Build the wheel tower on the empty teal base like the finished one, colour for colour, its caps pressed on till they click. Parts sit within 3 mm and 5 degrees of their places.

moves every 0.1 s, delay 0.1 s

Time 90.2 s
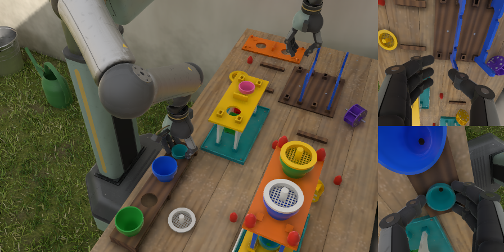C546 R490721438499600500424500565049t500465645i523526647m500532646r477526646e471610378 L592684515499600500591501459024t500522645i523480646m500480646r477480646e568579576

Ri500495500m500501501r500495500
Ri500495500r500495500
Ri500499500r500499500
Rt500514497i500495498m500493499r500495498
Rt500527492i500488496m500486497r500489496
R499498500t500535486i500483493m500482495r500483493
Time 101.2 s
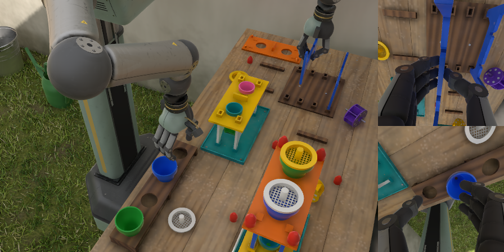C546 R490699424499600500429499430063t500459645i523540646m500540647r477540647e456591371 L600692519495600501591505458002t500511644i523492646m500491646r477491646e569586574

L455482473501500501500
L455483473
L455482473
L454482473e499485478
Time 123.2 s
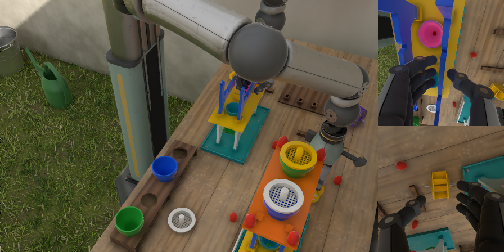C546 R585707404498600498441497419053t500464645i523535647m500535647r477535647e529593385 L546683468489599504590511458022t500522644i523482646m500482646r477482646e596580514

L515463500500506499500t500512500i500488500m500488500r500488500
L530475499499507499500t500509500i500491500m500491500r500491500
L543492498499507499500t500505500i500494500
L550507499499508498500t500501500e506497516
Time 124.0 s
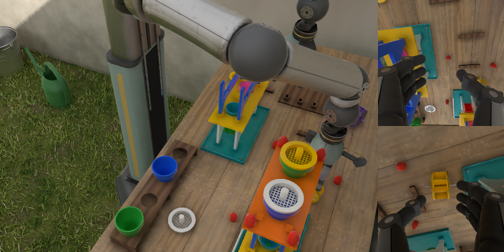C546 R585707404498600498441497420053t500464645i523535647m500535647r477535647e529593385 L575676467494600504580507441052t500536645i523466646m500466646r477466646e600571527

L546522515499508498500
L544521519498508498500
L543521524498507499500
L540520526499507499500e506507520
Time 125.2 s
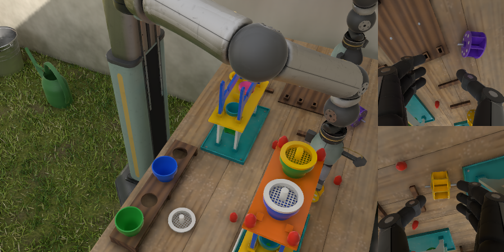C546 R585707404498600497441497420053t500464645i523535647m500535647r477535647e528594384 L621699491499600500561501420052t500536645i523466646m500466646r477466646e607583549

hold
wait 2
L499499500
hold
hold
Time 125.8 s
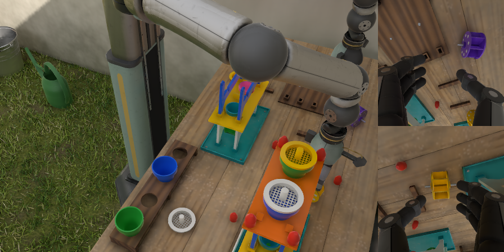C546 R585707404498600497441497420053t500464645i523535647m500535647r477535647e529594385 L621699491499600500561501421052t500536645i523466646m500466646r477466646e607583549

hold
R498507501
R497515501
R497519500
R498519500 L499499500
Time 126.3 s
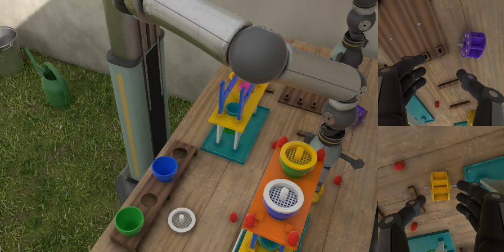C546 R584711404498600497441497420053t500464645i523535647m500535647r477535647e529596385 L621699491499600500561501421052t500536645i523466646m500466646r477466646e607583549

R499515501
R499511501
R499506501
hold
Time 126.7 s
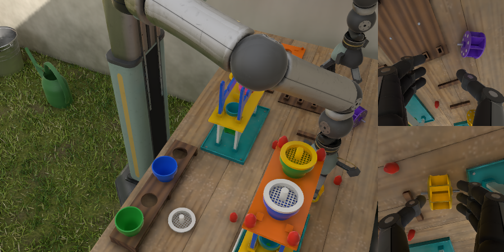C546 R584718404498600498441497420053t500464645i523535647m500535647r477535647e530600386 L621699491499600500561501421052t500536645i523466646m500466646r477466646e607583549

R499499500
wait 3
Rt500503500i500496500m500496500r500496500
Rt500507500i500493500m500493500r500493500
Rt500510500i500490500r500490500
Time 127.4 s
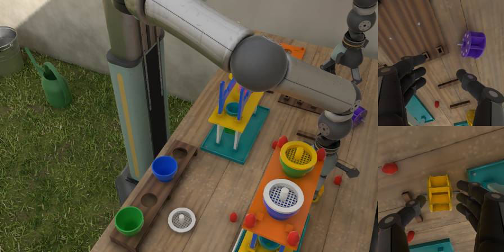C546 R584718404498600498441497420052t500465645i523534647m500534647r477534647e530601386 L621699491499600500561501421052t500536645i523466646m500466646r477466646e607583549

Rt500505500i500494500m500494500r500494500
Rt500505500i500495500m500494500r500495500
Rt500506499i500497499m500496499r500497499
Rt500516495i500492498m500492498r500491498
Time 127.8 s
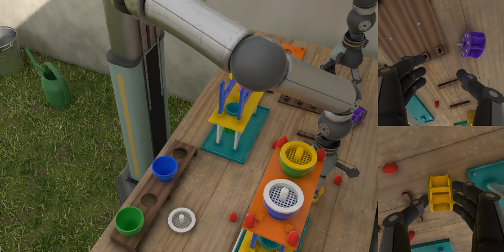C546 R584718404498600497441497420038t500472645i523526647m500527647r477526647e530601386 L621699491499600500561501421052t500536645i523466646m500466646r477466646e607583549

Rt500525490i500487496m500488496r500487496
R499494501500501500500t500521492i500489497m500490497r500489497
R499485501500503500500t500519494i500488497m500489497r500488497
R498475503500506499500t500517494i500489497m500490497r500489497
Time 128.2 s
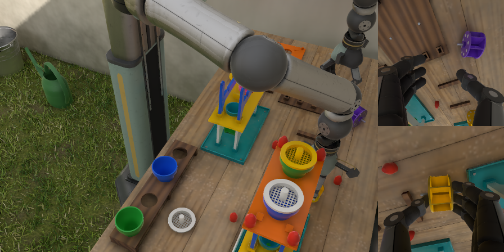C546 R584718404498600498440497420033t500475644i523525646m500525646r477525647e530600386 L621699491499600500561501421052t500536645i523466646m500466646r477466646e607583549

R496466507500510499500
R492462513500513500500t500516495i500490497m500491497r500490497e495480496 Le500502498
R487461524500516501500i500490498m500491498e496479496
R482465532500517501500t500515496m500492498
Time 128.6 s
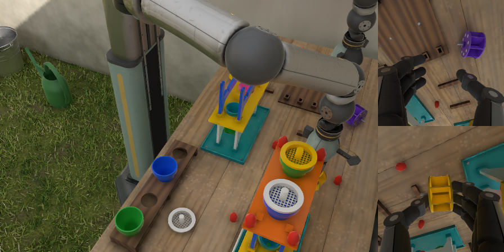C546 R583704407499600498429498429033t500474644i523525646m500525646r477525647e527593383 L621699490499600500561501421052t500536645i523466646m500466646r477466646e607583549

R481469537500517500500i500491498r500491498
R479472538500517500500
R479472538500518501500t500515495e505484506
R479472540501518501500t500514496i500492498m500493498r500492498e508477510
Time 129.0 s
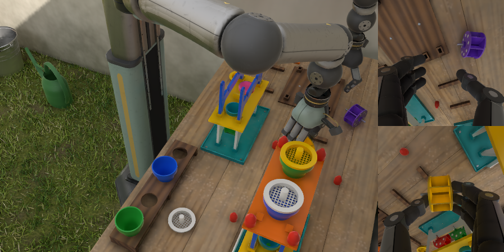C546 R574691422498600498414497449033t500474645i523524647m500525646r477524647e525587382 L621699491499600500561501421052t500536645i523466646m500466646r477466646e607583549

R479473540501517501500e508474511
R479473539500517500500t500513496e509474514
R478472540500518501500i500493498e510478515
R479472540501518501500r500493498e510474519
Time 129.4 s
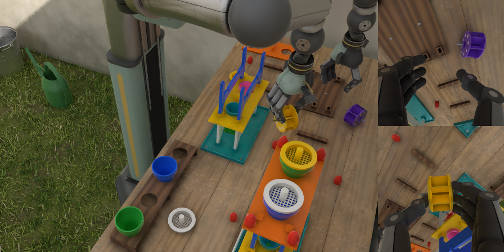C546 R565679439498600498403498474033t500474645i523525647m500525646r477524647e528575387 L621699491499600500561501421052t500536645i523466646m500466646r477466646e607584549

R478471540501518500500m500494498e509473520
R478472539500518501500m500494499e510480519
R478472540500518501500e511485520
R478472540500518500500e510485521
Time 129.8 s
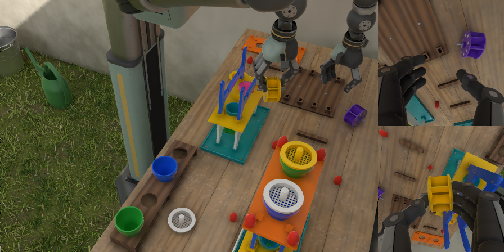C546 R556666456497600499400497501033t500474645i523525647m500525646r477525647e532565395 L621699491499600500561501421052t500536645i523466646m500466646r477466646e607583549

R478472540501518500500e509484523
R479482538501518501500
R480501536500518501500
R485518526500514501500
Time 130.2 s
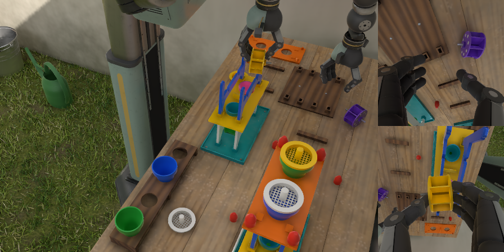C546 R546656473497600500404498527033t500474645i523525647m500525647r477525647e537558405 L621699491499600500561501421052t500536645i523466646m500466646r477466646e607583549

R493529512500510500500
R497532502501506500500
R498527499
R498518499
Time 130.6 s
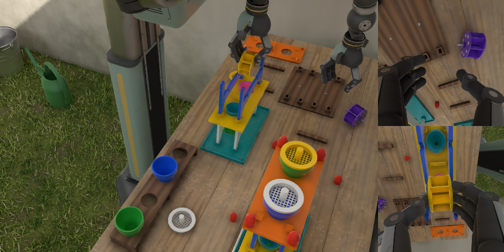C546 R543665480497600499409498542033t500474645i523525647m500525647r477525647e544567413 L621699491499600500561501421052t500536645i523466646m500466646r477466646e607583549

R499507500
hold
R499499500
hold
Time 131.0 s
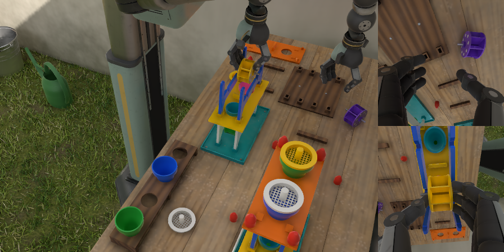C546 R543672479497600500410497543033t500474645i523525647m500525647r477525647e546570413 L621699491499600500561501421052t500536645i523466646m500466646r477466646e607583549

hold
hold
R498499499
hold
hold
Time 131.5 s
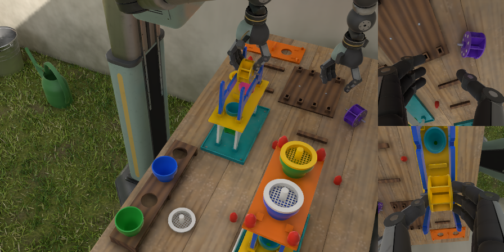C546 R543672479497600500410497543033t500474645i523525647m500525647r477525647e546570413 L621699491499600500561501421052t500536645i523466646m500466646r477466646e607583549

hold
R499501500
R500503500499500499500
R500504500
R499504500
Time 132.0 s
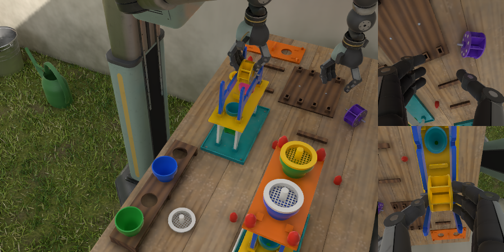C546 R543673479498600500410498543033t500474645i523525647m500525647r477525647e546571413 L621699491499600500561501421052t500536645i523466646m500466646r477466646e607583549

R499504499
R499504499
R499504500
R498504500
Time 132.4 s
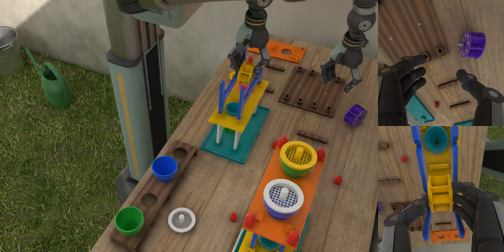C546 R543675479498600500410498543033t500474645i523525647m500525647r477525647e547572414 L621699491499600500561501421052t500536645i523466646m500466646r477466646e607583549

R498504500
R499504500
R499504500
hold
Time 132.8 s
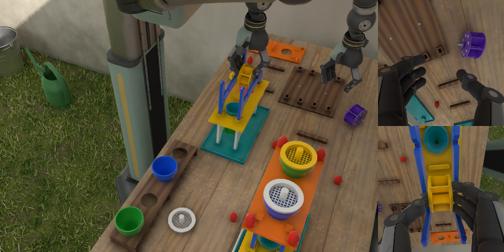C546 R543677479498600500410498543033t500474645i523525647m500525647r477525646e547574414 L621699491499600500561501421052t500536645i523466646m500466646r477466646e607583549

R499499500
hold
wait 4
Rt500512496 L500499499
R498500500t500506498i500497499m500497499r500497499 L508500494
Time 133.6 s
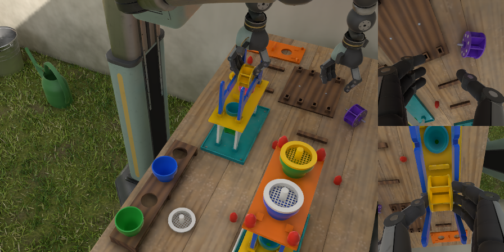C546 R543677479497600500410498543033t500474645i523525647m500525647r477525646e547574414 L621699491499600500561501421052t500536645i523466646m500466646r477466646e607583549

Rt500499500i500500501m500501500r500500501 L516502488
Ri500501500r500501500 L525503482501500500500e498515476
R499499499i500501500m500501500r500501500 L529505480e496520471
Rt500499500i500501500m500501500 L530506480501500501500
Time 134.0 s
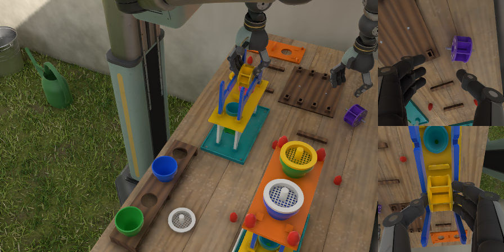C546 R543677479498600500410498543036t500472645i523526647m500526647r477526647e547574414 L628700486499600501561501421052t500536645i523466646m500466646r477466646e606586543

Ri500502500m500502500r500502500 L526507482
R498498500t500495500i500505500m500506500r500505500 L515512489
R498496500t500493500i500506500m500506500r500506500 L505516496
R499487501t500495500 L500511500
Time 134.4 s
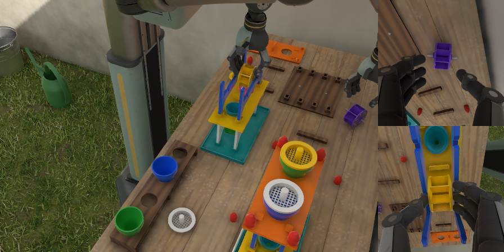C546 R543677479498600500410498543040t500471645i523528647m500528647r477528647e547574414 L639704479497600502561503421052t500536645i523466646m500466646r477466646e604594531

R500476500500501500500
R503467493500507500500e486475487
R507465484500513500500r500501500e478464483 Le499506497
R515480471500518500500e475476474
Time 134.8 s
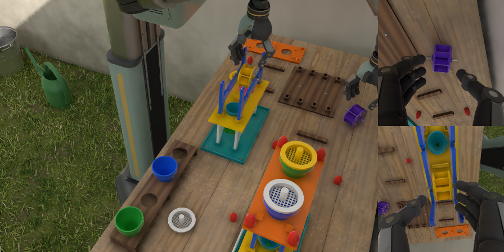C546 R544665477498600500413498549049t500466645i523532647m500533647r477532647e544567411 L640707479498600501561502421052t500536645i523466646m500466646r477466646e604596530

R523496459500522500500e476497466
R527504453500523499500e477507464
R527506452500523499500e478509468
R526505453499523499500 L499499500
